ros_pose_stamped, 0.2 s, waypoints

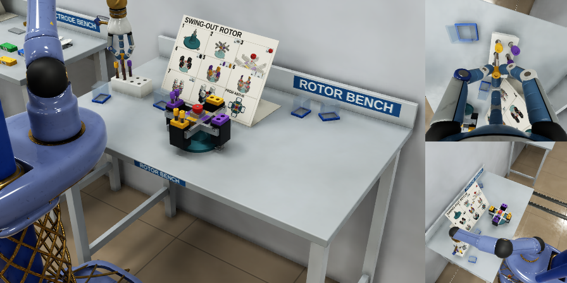R 547 200 150, 1 1 -100, 96 -28 0, 11, tips 0 -13 146, 12 7 146, -12 7 146. Base. Camera -783 -1144 943, 69 49 -53, 57 -82 -1
pose: {position: {x: 0.5473, y: 0.1997, z: 0.1504}, orientation: {x: -0.802, y: -0.598, z: -0.006, w: 0.003}}
gripper: {position: 0.0112}
thumb: {thumb_x: 0.0000, thumb_y: -0.0134, thumb_z: 0.1462}
index: {index_x: 0.0119, index_y: 0.0071, index_z: 0.1462}
middle: {middle_x: -0.0117, middle_y: 0.0067, middle_z: 0.1464}
base: {forward: 0.0000, left: 0.0000, turn_left: 0.000}

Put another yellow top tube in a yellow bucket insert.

pose: {position: {x: 0.5457, y: 0.1830, z: 0.1831}, orientation: {x: -0.801, y: -0.598, z: -0.004, w: 0.003}}
gripper: {position: 0.0000}
thumb: {thumb_x: 0.0000, thumb_y: -0.0060, thumb_z: 0.1425}
index: {index_x: 0.0016, index_y: 0.0015, index_z: 0.1408}
middle: {middle_x: -0.0016, middle_y: 0.0004, middle_z: 0.1401}
